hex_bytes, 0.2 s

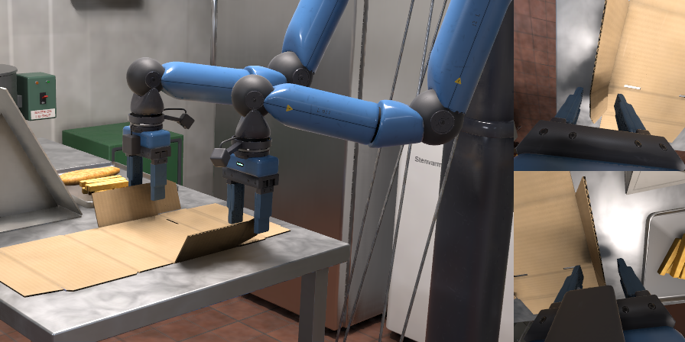R -201 459 1629, 1 100 0, -68 1 73, 64. L 2 460 1450, 0 100 0, -68 0 73, 58. Base. Camera 512, 1 25 97, 100 -4 0

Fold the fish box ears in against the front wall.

8028047FB7E08038015198048077FD800800800505800800800
